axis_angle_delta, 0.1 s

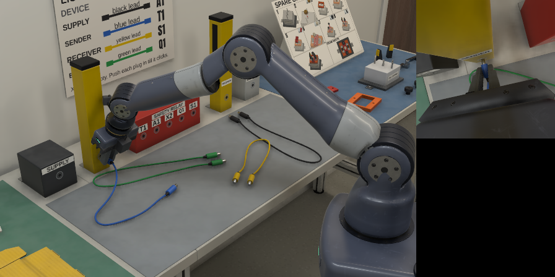R 751 -90 850, 40 -22 -89, -48 -88 0, 14. Base. Camera 147 1142 1660, 23 -84 -49, -97 -25 -1

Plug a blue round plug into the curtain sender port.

position: 0.3 -0.2 0.0; rotation: -0.21 -0.98 0.00 0.1; gripper: 0.0
base: 0.0 0.0 0.0
